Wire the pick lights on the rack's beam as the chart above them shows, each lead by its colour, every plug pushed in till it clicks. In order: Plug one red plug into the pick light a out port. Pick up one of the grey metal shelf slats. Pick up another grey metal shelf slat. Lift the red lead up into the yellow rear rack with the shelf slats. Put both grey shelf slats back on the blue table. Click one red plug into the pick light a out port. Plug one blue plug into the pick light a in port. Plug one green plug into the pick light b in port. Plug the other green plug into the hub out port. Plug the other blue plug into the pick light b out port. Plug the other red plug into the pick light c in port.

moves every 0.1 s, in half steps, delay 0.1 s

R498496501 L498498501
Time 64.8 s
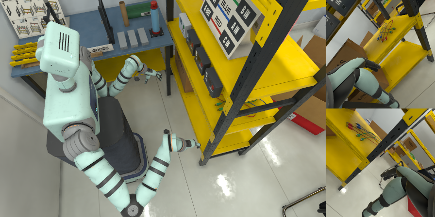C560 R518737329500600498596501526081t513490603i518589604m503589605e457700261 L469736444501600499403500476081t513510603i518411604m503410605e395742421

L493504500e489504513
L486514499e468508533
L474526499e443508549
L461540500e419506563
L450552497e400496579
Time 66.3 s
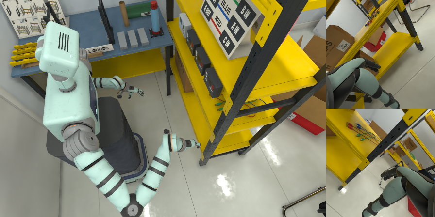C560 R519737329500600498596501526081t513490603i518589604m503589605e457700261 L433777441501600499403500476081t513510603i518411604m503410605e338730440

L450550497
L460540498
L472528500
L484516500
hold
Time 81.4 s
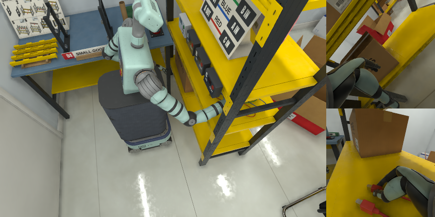C560 R574768440443576532549499587000t512531604i513550605m505537556e522741375 L474810523501600499403501477081t513510603i518411604m503410605e381741511

R486486508500502500500
R477484511
R470484515m500501498
R464486521
R460490523
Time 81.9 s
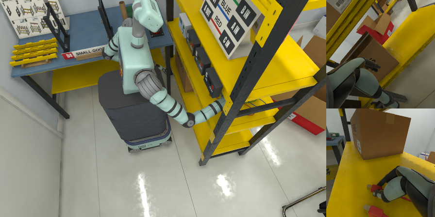C560 R569765442444576533549499587000t512531604i514550605m505537553e519743374 L474810523501600499403501477081t513510603i518411604m503410605e381741511

R459492524
R456492523
R456492523
R454494524
R453492527e481518507
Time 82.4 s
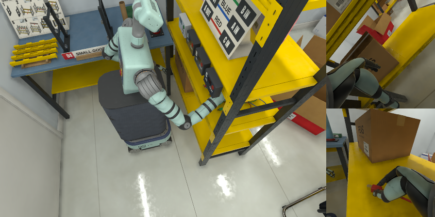C560 R558763449444576533550499587001t512531604i514550605m505538552e514747372 L474810523501600499403501477081t513510603i518411604m503410605e381741512

R455492526
R455494526
R453494527
R452494528
R452496528
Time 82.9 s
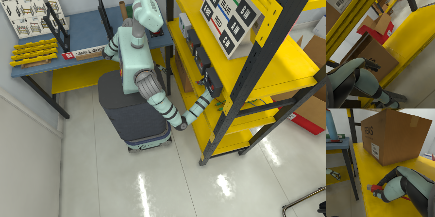C560 R545762457444576533550499587001t512531604i514550605m505538552e509751373 L474810523501600499403501477081t513510603i518411604m503410605e381741512

R457496525e479514512
R464496521t507535479i508464476
R470496515
R480496509501500502500
R490496506
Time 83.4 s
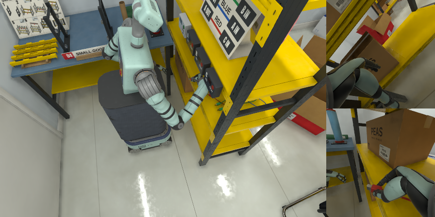C560 R535762463444576533549499587001t513530604i513550605m505538552e504754375 L474810523501600499403501477081t513510603i518411604m503410605e381741512

hold
R497498499
hold
hold
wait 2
B498500500
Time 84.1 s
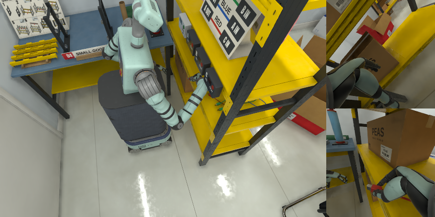C560 R533762464443575533549499587001t513530604i513550605m505538552e503754376 L474810523501600499403501477081t513510603i518411604m503410605e381741512

B489500500
B475500500
B461500500
B450500500
B444500499
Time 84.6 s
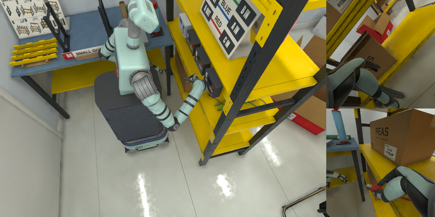C560 R524762462443575533549499587001t513530604i513550605m505538552e493754373 L464810520501600499403500477081t513510603i518411604m503410605e371740509

B444500499
B447500500
R505500501 B453500500
B464500500
B478500500
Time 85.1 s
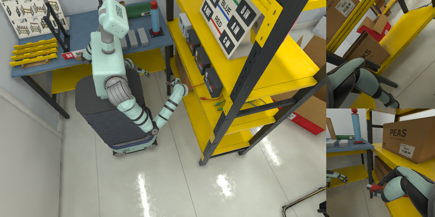C560 R494762454443575533550499587001t513530604i513550605m505538552e465754366 L435810513501600499403501477081t513510603i518411604m503410605e343741502

hold
hold
hold
hold
hold
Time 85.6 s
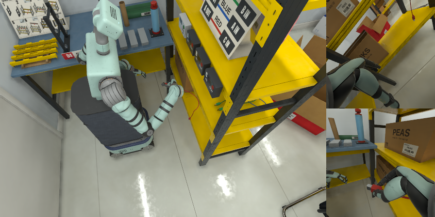C560 R490762453443575533550499587001t513530604i513550605m505538552e459754365 L431810512501600499403500477081t513510603i518411604m503410605e338741501

hold
hold
hold
hold
hold
